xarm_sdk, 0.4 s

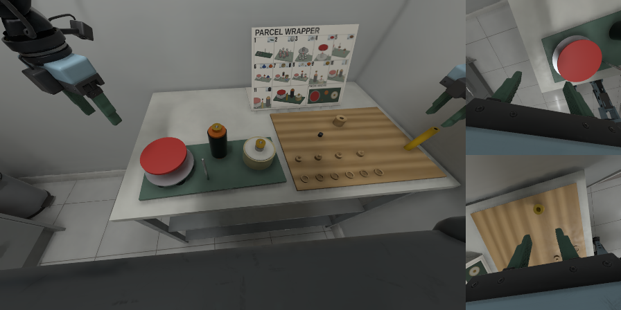R 499 -623 164, 0 -18 -98, -100 2 0, 44. L 509 274 223, 0 0 -100, -47 -88 0, 76. Base. Head -5 54. Camera 201 -6 457, 58 -5 -81, -8 -100 0
right.set_servo_cartesian([499.0, -622.9, 163.6, 180.0, -10.2, -90.9])
right.set_gripper_position(341)
left.set_servo_cartesian([509.1, 273.8, 223.0, -179.9, 0.2, -28.2])
left.set_gripper_position(589)
base.move(0.0, 0.0, 0.0)
head.move(-4.6, 54.4)

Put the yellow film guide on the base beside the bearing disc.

right.set_servo_cartesian([500.1, -672.7, 136.5, 180.3, -11.6, -89.8])
left.set_servo_cartesian([509.2, 273.8, 223.0, -180.0, 0.2, -28.2])
base.move(0.0, 0.1, 0.0)
